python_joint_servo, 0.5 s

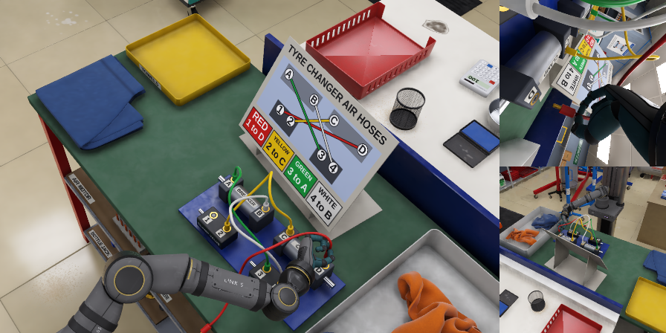R joints 156 -62 119 83 -33 -62 3, 721 -75 142, 88 -30 -36, 38 90 20, 0, tips 16 30 92, 18 45 92, 6 38 53. Torso joints 530. Base. Camera 119 -443 1315, 41 45 -80, 77 -63 4
arm.servo_j([2.720, -1.088, 2.073, 1.453, -0.575, -1.080, 0.051])
arm.gripper.move(0.000)
arm.move_thumb(0.016, 0.030, 0.092)
arm.move_index(0.018, 0.045, 0.092)
arm.move_middle(0.006, 0.038, 0.053)
torso.move(0.530)
base.move(0.000, 0.000, 0.000)

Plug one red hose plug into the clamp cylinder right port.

arm.servo_j([2.724, -1.159, 2.122, 1.475, -0.351, -1.139, -0.146])
arm.move_thumb(0.015, 0.038, 0.088)
arm.move_index(0.017, 0.038, 0.088)
arm.move_middle(0.006, 0.037, 0.053)
